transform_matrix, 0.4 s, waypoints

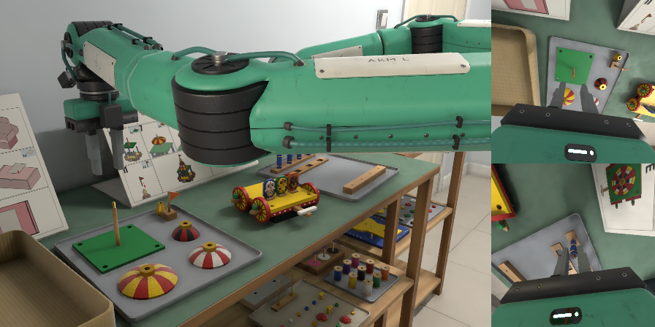R 742 -172 78, 0 1 -100, 95 -31 0, 17. L 769 358 169, 0 0 -100, -19 -98 0, 30. Base. Camera 129 815 436, 56 -76 -33, -81 -59 0
right matrix: 0.311 0.950 0.005 0.742 0.950 -0.311 0.007 -0.172 0.008 0.002 -1.000 0.078; gripper: 0.017
left matrix: 0.982 -0.191 -0.004 0.769 -0.191 -0.982 0.003 0.358 -0.005 -0.002 -1.000 0.169; gripper: 0.030
base: 0.000 0.000 0.000

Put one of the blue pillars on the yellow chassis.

right matrix: 0.311 0.950 0.004 0.742 0.950 -0.311 0.007 -0.172 0.008 0.001 -1.000 0.077; gripper: 0.000
left matrix: 0.982 -0.191 -0.005 0.769 -0.191 -0.982 0.003 0.358 -0.005 -0.002 -1.000 0.169
